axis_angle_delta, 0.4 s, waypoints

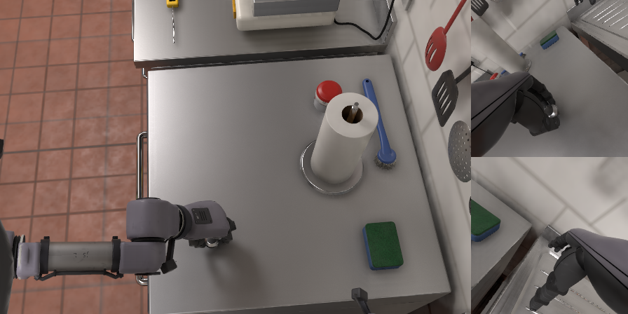R 621 45 984, 0 0 -100, 100 0 0, 96, tips 15 -12 123, 26 105 124, 5 106 125, -16 106 122, -40 102 103. L 285 276 945, 0 0 -100, -98 -22 0, 25, tips 15 -25 124, 22 -64 126, 5 -65 125, -11 -40 63, -27 -38 56. Camera 315 -23 1983, 3 43 -90, 100 -8 -1

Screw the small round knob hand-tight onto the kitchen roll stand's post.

right position: 0.0 0.0 0.0
left position: 1.8 1.0 7.2; rotation: 0.01 -0.02 1.00 5.4; gripper: 1.0; thumb: 0.1 -0.9 -0.2; index: 0.0 0.5 -0.1; middle: 0.0 0.4 -0.2; ring: 0.0 -0.1 -0.4; little: 0.0 -0.1 -0.3
